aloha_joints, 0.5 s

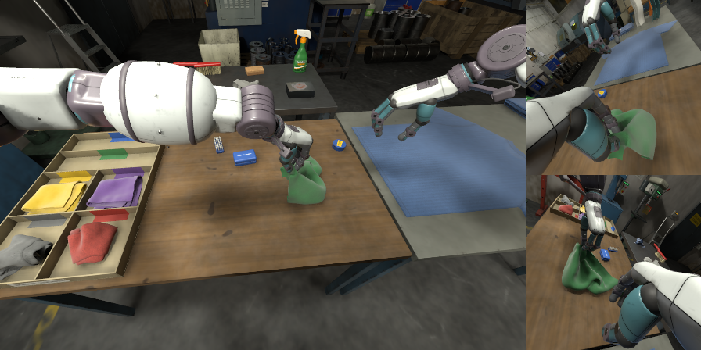R joints 95 80 -67 103 112 -65 -43, 639 -439 1033, 0 0 -100, 50 86 0, 44, tips 21 26 153, 30 90 154, 6 90 154. L joints 116 28 -102 115 62 -49 40, 603 -138 956, 0 0 -100, -53 85 0, 2, tips 21 -48 152, 31 -69 154, 6 -71 154. Torso joints 457. Base. Head -6 50. Camera 204 -8 1409, 63 -6 -77, -10 -100 0
[2.033, 0.487, -1.772, 2.014, 1.088, -0.852, 0.706, 0.01, 0.021, -0.048, 0.152, 0.031, -0.069, 0.154, 0.006, -0.071, 0.154, 1.651, 1.404, -1.166, 1.792, 1.950, -1.131, -0.754, 0.37, 0.021, 0.026, 0.153, 0.030, 0.090, 0.154, 0.006, 0.090, 0.154, 0.457, 0.000, 0.000, 0.000, -0.099, 0.881]

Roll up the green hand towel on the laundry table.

[2.055, 0.561, -1.722, 2.203, 0.940, -1.119, 1.128, 0.00, 0.024, -0.071, 0.143, 0.029, -0.052, 0.147, 0.007, -0.063, 0.151, 1.652, 1.404, -1.166, 1.793, 1.949, -1.132, -0.753, 0.37, 0.021, 0.026, 0.153, 0.030, 0.090, 0.154, 0.006, 0.090, 0.154, 0.456, 0.000, 0.000, 0.000, -0.099, 0.880]
